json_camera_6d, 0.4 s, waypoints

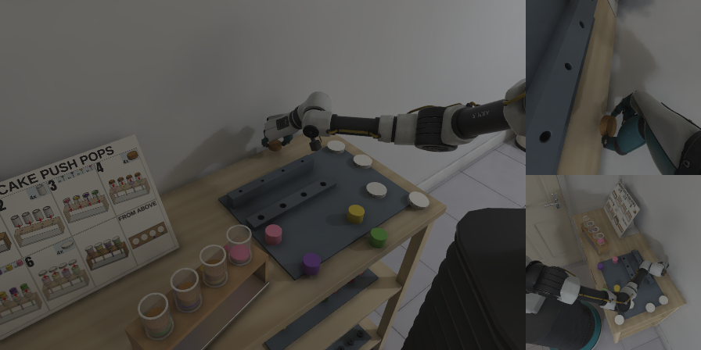R 39 -99 1282, -6 32 95, -99 9 -10, 24, tips 15 19 125, 15 72 126, 6 44 65, -10 42 58, -22 41 52. Base. Camera 803, 1 -76 -65
{"arm": {"position": [0.039, -0.099, 1.282], "rotation": [0.119, 0.943, -0.311, -0.991, 0.094, -0.097], "gripper": 0.024, "thumb": [0.015, 0.019, 0.125], "index": [0.015, 0.072, 0.126], "middle": [0.006, 0.044, 0.065], "ring": [-0.010, 0.042, 0.058], "little": [-0.022, 0.041, 0.052]}, "base": [0.000, 0.000, 0.000]}

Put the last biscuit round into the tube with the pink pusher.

{"arm": {"position": [-0.004, -0.046, 1.135], "rotation": [0.407, 0.881, -0.242, -0.904, 0.350, -0.247], "gripper": 0.009, "thumb": [0.016, 0.028, 0.123], "index": [0.016, 0.064, 0.124], "middle": [0.006, 0.044, 0.065], "ring": [-0.010, 0.041, 0.058], "little": [-0.021, 0.041, 0.053]}, "base": [0.000, 0.000, 0.000]}
